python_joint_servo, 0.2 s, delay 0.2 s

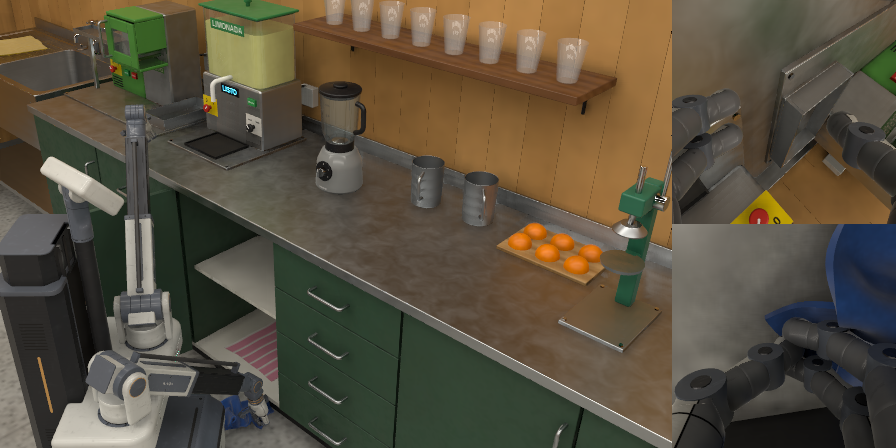R joints -52 53 251 1 -40 -76, 411 294 17, 13 17 -98, -62 78 6, 0, tips 0 3 143, 12 7 143, -12 2 147. L joints 98 135 264 0 -80 -150, -43 848 1007, -11 82 -56, -56 42 72, 52, tips 0 36 145, 12 -34 147, -12 -34 146. Torso joints 151. Camera 628 -1809 2073, 2 87 -49, 100 -2 1
right.servo_j([-0.907, 0.922, 0.251, 0.009, -0.704, -1.332])
right.gripper.move(0.000)
right.move_thumb(0.000, 0.003, 0.143)
right.move_index(0.012, 0.007, 0.143)
right.move_middle(-0.012, 0.002, 0.147)
left.servo_j([1.708, 2.360, 0.264, 0.003, -1.388, -2.624])
left.gripper.move(0.052)
left.move_thumb(0.000, 0.036, 0.145)
left.move_index(0.012, -0.034, 0.147)
left.move_middle(-0.012, -0.034, 0.146)
torso.move(0.151)

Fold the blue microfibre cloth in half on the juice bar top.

right.servo_j([-0.865, 0.900, 0.235, 0.001, -0.684, -1.361])
right.move_thumb(0.000, 0.019, 0.133)
right.move_index(0.012, 0.000, 0.141)
right.move_middle(-0.012, -0.015, 0.138)
left.gripper.move(0.053)
left.move_index(0.012, -0.034, 0.146)
